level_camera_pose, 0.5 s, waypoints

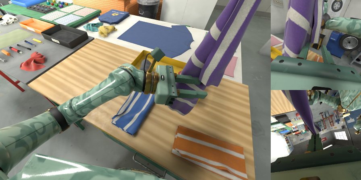R 187 -19 241, -92 38 7, -14 -14 -98, 2. L 177 252 205, 99 5 -9, -9 0 -100, 40. Base. Head 10 52. Camera 1406, 0 79 62, 100 0 0
R547495310408538507486486402002 L544563301599505491491500400040 B500500500 E500500

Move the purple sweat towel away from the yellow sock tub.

R547495310408538508486486402005 L547563303599506491491500400040 B500501501
